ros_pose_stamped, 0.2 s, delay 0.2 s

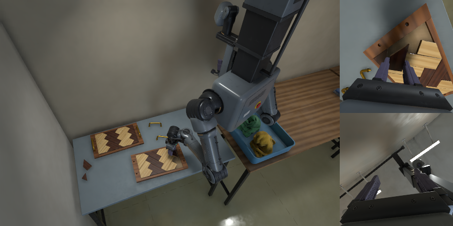R 267 -230 557, 17 14 98, -8 99 -12, 94. L 192 251 55, 1 0 -100, -36 93 0, 38. Camera -336 798 1305, 48 -46 -75, -66 -75 4
right_pose: {position: {x: 0.2670, y: -0.2297, z: 0.5573}, orientation: {x: -0.065, y: 0.086, z: 0.035, w: 0.994}}
right_gripper: {position: 0.0940}
left_pose: {position: {x: 0.1923, y: 0.2507, z: 0.0547}, orientation: {x: -0.182, y: 0.983, z: 0.001, w: 0.004}}
left_gripper: {position: 0.0381}

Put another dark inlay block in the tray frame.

right_pose: {position: {x: 0.2670, y: -0.2294, z: 0.5573}, orientation: {x: -0.065, y: 0.086, z: 0.036, w: 0.993}}
left_pose: {position: {x: 0.1847, y: 0.2382, z: 0.0492}, orientation: {x: -0.183, y: 0.983, z: -0.001, w: 0.003}}
left_gripper: {position: 0.0334}
